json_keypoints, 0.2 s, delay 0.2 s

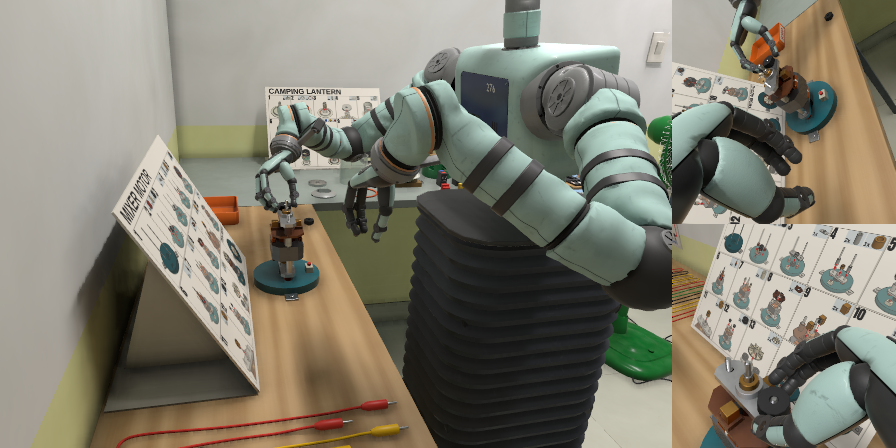R 493 4 146, -26 59 -76, 92 39 -1, 27, tips 12 20 104, 20 59 105, 5 59 105. L 401 256 188, 0 -1 -100, -47 88 0, 20, tips 13 -23 104, 21 -56 106, 6 -56 106. Base. Camera 595 889 452, -21 -91 -36, -98 21 4
{"right": {"points": [523.9, -67.2, 237.4, 471.8, -5.3, 145.8, 514.6, 12.8, 145.4], "thumb": [12.5, 20.0, 104.2], "index": [20.0, 59.2, 105.2], "middle": [5.3, 58.9, 105.4]}, "left": {"points": [401.3, 257.0, 307.5, 392.0, 273.8, 187.4, 410.6, 238.9, 187.6], "thumb": [12.7, -23.4, 104.4], "index": [20.5, -55.5, 105.7], "middle": [5.8, -55.5, 105.6]}, "base": [0.0, 0.0, 0.000]}

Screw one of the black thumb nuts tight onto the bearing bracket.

{"right": {"points": [524.3, -68.1, 235.7, 475.0, -3.5, 145.3, 511.3, 12.0, 145.1], "thumb": [12.5, 21.0, 104.3], "index": [20.0, 50.8, 105.2], "middle": [5.3, 55.6, 105.5]}, "left": {"points": [401.2, 256.9, 307.5, 391.9, 274.0, 187.4, 410.6, 238.9, 187.6], "thumb": [12.8, -23.5, 104.5], "middle": [5.8, -55.4, 105.6]}}
